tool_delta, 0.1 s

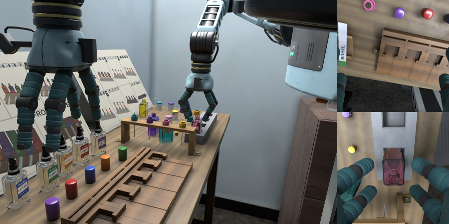R 100 215 760, -1 100 0, 95 0 -33, 40, tips 18 -28 131, 19 28 131, -19 28 131, -19 -28 130. L -146 121 350, 0 100 0, 13 0 99, 112, tips 19 66 131, 19 -66 131, -19 -66 131, -19 66 131. Base. Camera 301, 1 27 96, 100 -4 0

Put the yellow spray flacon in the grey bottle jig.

R518471473500500499501t500500500i500500500m500500500r500499500 L500500500 B500500500
